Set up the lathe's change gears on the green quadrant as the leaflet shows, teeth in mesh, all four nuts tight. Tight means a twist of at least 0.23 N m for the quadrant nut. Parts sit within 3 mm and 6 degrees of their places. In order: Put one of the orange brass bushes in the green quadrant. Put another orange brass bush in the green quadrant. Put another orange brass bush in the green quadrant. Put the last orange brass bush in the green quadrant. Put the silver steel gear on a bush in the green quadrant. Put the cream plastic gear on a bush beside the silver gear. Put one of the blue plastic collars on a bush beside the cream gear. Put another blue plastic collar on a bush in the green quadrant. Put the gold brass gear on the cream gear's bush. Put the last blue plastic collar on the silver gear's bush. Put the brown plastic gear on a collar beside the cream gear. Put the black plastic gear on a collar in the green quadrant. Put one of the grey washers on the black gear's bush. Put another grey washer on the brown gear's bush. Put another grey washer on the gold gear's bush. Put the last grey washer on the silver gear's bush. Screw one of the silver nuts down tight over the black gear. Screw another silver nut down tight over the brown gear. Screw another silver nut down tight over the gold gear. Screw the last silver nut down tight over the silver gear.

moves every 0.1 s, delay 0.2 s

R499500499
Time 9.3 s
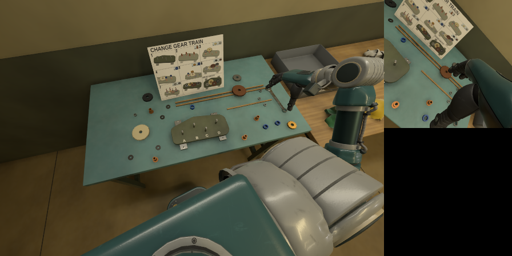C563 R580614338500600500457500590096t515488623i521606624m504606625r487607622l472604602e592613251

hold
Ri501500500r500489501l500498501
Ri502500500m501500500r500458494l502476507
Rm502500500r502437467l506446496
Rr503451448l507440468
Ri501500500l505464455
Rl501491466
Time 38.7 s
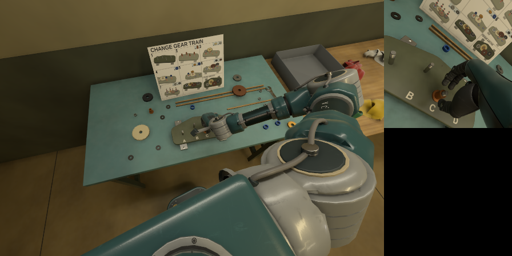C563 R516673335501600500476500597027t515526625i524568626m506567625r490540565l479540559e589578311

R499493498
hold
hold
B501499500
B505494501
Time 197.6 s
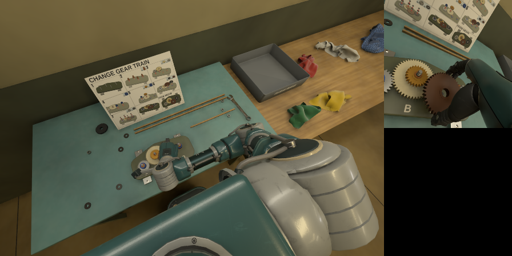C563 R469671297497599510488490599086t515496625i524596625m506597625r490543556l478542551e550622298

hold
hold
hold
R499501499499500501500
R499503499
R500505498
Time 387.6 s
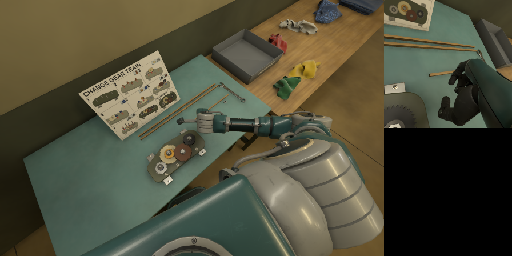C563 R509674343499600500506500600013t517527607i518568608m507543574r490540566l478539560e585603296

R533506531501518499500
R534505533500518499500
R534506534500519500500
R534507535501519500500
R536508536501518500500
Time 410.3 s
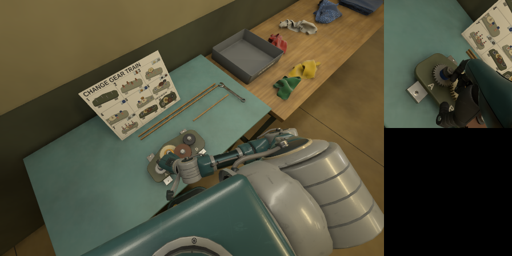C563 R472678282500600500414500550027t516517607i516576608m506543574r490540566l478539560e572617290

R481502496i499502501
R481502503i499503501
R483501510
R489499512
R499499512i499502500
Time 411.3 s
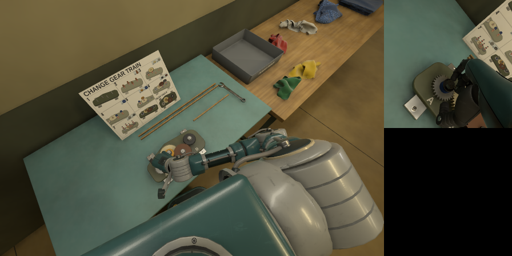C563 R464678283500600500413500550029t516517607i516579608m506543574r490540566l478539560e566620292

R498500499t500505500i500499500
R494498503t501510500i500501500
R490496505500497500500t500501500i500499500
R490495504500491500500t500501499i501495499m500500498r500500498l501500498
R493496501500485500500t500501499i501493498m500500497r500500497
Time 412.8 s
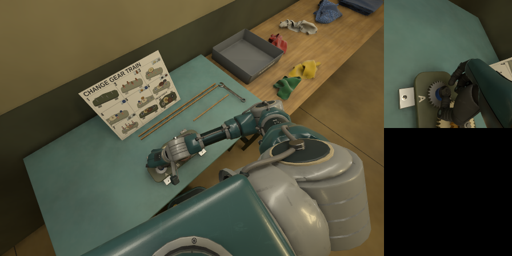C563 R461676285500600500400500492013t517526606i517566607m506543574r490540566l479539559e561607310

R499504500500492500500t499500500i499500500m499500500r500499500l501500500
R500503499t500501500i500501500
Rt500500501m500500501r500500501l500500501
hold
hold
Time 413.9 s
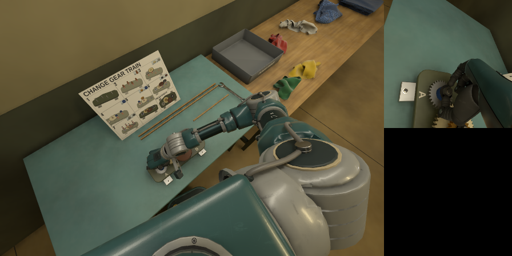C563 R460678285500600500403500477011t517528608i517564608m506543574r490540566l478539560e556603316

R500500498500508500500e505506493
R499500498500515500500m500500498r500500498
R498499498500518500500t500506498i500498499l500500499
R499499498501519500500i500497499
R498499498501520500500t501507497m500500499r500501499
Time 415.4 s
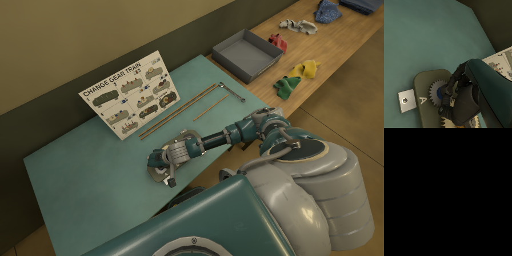C563 R460678286500600500400500507007t518530607i518561607m506543570r490541562l478540556e561611306

R498499498500519501500t501513493l501500499
R498499498500520501500
R498499498500520500500t502514492i502488494m500500499r500501499
R498499498501520500500e498513480
R498499498501520500500t502516491i502487493
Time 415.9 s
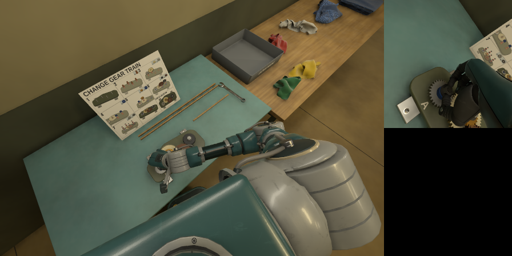C563 R460678286500600500407500536007t517530607i518561607m506544569r490541561l479540555e563618297

R498499498500520501500t502518490i503486492
R498499498500520501500i503485492m500500499r499500499
R498500498500520500500t503519490i503484491l500500499
R497500497500520500500t503519489
R499500497501520500500t504517490i501484490
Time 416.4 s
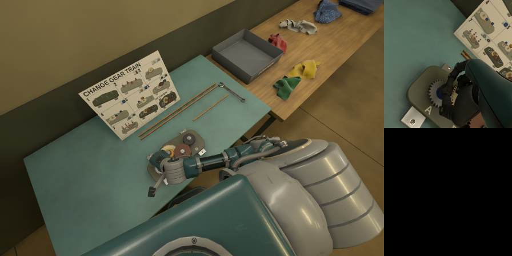C563 R460678286500600500425500566005t516532607i521561608m506544567r490542560l479540555e561625286

R500500498501520500500t505519490i504483489e489511481
R500500498500520500500m500500499r500500499
R499500498500520500500t505519489i503482488
R500500498500520499500
R500500498500520499500t505520488i504480487r500501499l500501499
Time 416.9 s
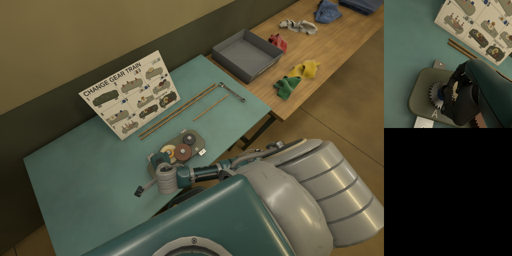C563 R461678285499600500452500588004t515533606i518561608m506544566r490541559l479540554e556630276

R500500498500520500500
R500500498500520500500t505521487i504480486e484506483
R499500498500520500500
R499500498500521500500t506522486i504479485m500500499
R500501498500521500500
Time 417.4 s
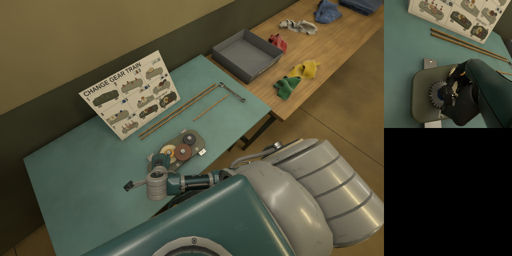C563 R461678285500600500484500599004t514533606i519561608m506544566r490542558l478541553e549635266

R500501498500520499500t507523485i504477484r500500499
R500501497500516499500
R500501497500512499500t508524484i505477483l500500499
R500501498500509500500
R501501498500508500500t509525482i505476481m500501499
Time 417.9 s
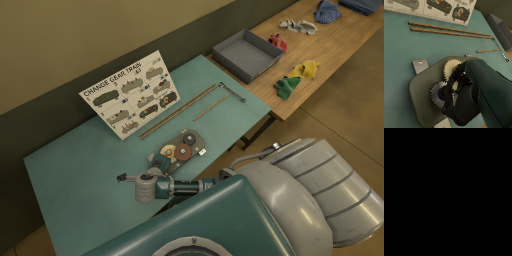C563 R461678285500600500514500599004t513534607i519561608m506544565r490542558l478541553e541637257

R501501498500507500500e494500498
R501501497500507499500t509526481i505475480r500501499
R501501497500508499500
R501501497500508500500t510527481i505474480m500500499
R501501497500508500500
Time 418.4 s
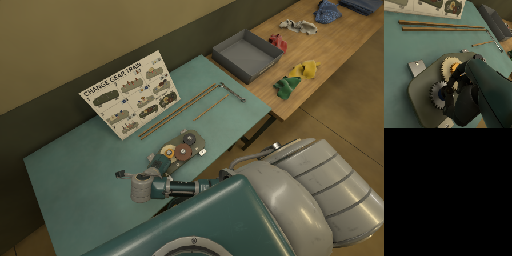C563 R461678285500600500527500596004t512534606i519561608m506545564r490543557l478541552e537637255

R501501497500508499500t511528479i505473478
R501501497500508499500
R501501497500508500500
R501501497500508500500
R501501497500508500500
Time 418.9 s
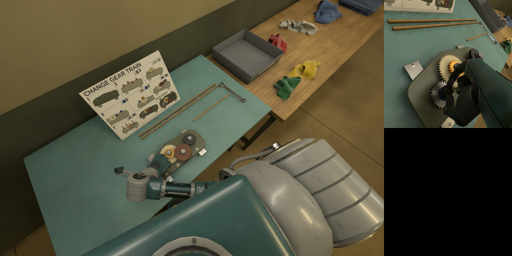C563 R461678285500600500538500592004t510534607i519561608m506545563r490543557l478541552e534637253

R500500499500499500500t512529478i505472477m500500499r500500499l500501499
hold
hold
hold
hold
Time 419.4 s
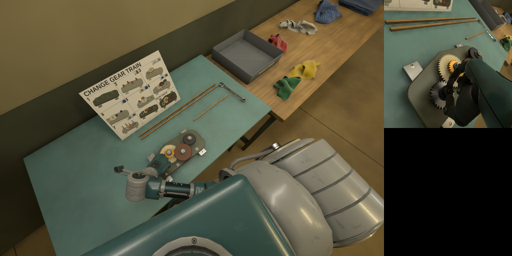C563 R460678285499600500540500592004t510534607i519561609m506545563r490543556l478542551e533637252

R502500498500507500500
R503501498500512500500
R503501497500515499500t513529477
R504501497500515499500e489499498
Re494500502
hold
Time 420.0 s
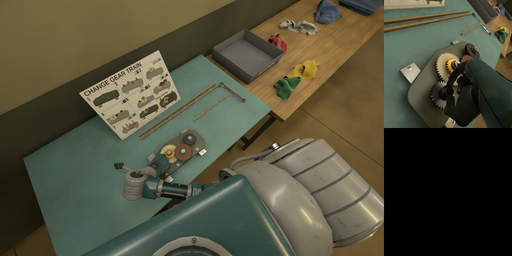C563 R461678285499600500551501586004t509534607i520561608m506545563r490543556l478542551e530637249

R504501497500502500500
hold
R501500499500500500500
Rt515529477
hold
hold
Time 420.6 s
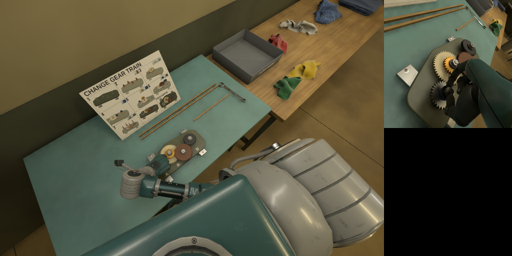C563 R461678285499600500556501583004t509534607i520561609m506545563r490543556l478542551e529637250

R500500499500500500500
hold
hold
hold
Rt515529478
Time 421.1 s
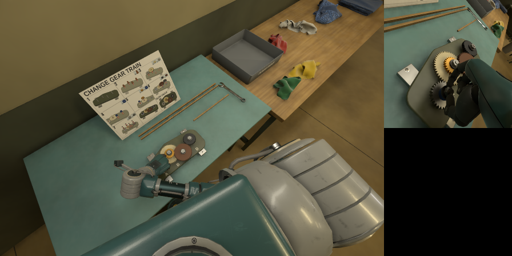C563 R460678285499600500555501584004t510534607i520561609m506545563r490543556l478542551e529637251

R501500499500502500500t509515491i501485491
R503501498501504499500t500499500i500499500
Ri501501500
R504501496500503499500t501499500i501502500
Rt500498500i500503500
Rt500496500i500504500
Rt502491500i498509500m500499505r500498503l500500502
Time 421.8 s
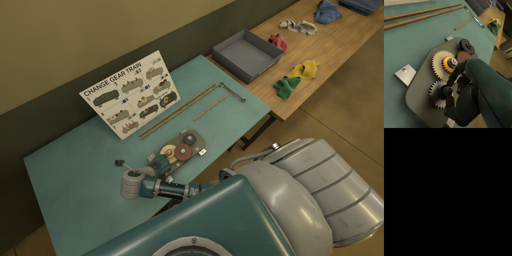C563 R461678285500600500558500582006t509533607i520562609m506545563r490543556l478542551e529637250

Rt504487501i497513499m500498507r500498506l501498505
Rt504488500m500498508r500498506l501497505
Rt503493500m500500506r500500502l501498504
Rt502497500m500501504r500500502l500500503
Rt502499500r500500502l500500502
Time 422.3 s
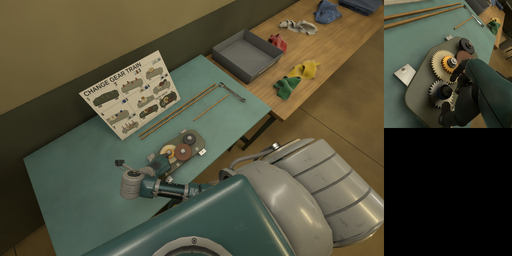C563 R461678285500600500558500581027t513518607i517577608m506543571r490540562l478540556e528637250

Rm500500501l500500502
R499499499m500500501r500500502
R499494499r500500502
R500486499r500500502l501500501
R501474500e495499484
R504463501e491497467
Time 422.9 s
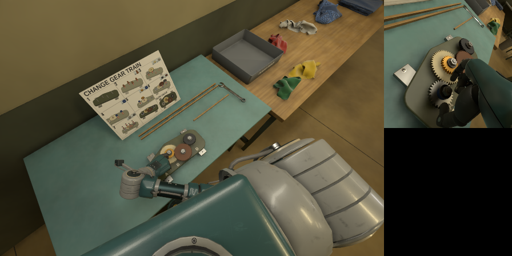C563 R461677285500600500559500581030t516516607i516578608m506544574r490540565l478539559e528637250

R514460504e495495464
R527462509e505496472
R537467513e513498481
R540471515e517499488
R536476514e515499492
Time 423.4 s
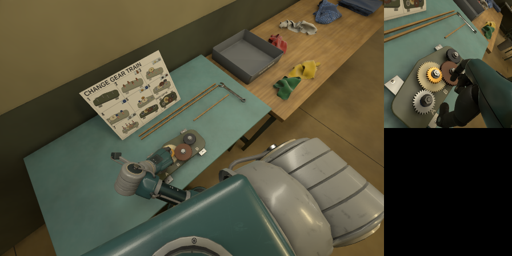C563 R467660288499600500558501581030t516516607i516578608m506544574r490540566l479539560e527635238

R528481511e511499495
R518488507e507499497
hold
hold
hold
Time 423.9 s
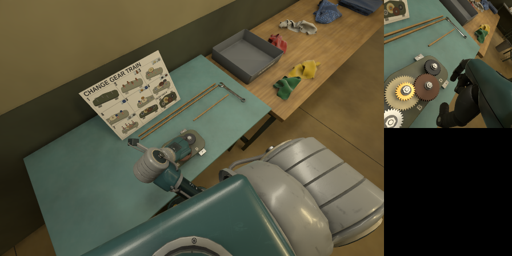C563 R483648294499600500558501581030t516516607i516578608m506544574r490540566l479539560e533635233

R499500499
hold
hold
hold
hold
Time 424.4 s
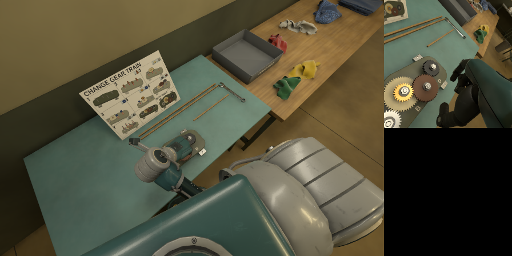C563 R484648294500600500558500581030t516516607i516578608m506544574r490540566l479539560e533635233

hold
hold
hold
hold
hold
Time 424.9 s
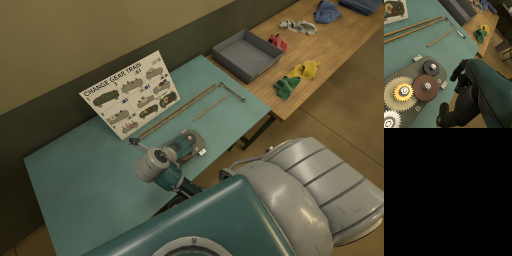C563 R484648294500600500558500581030t516516607i516578608m506544574r490540566l479539560e533635233

done
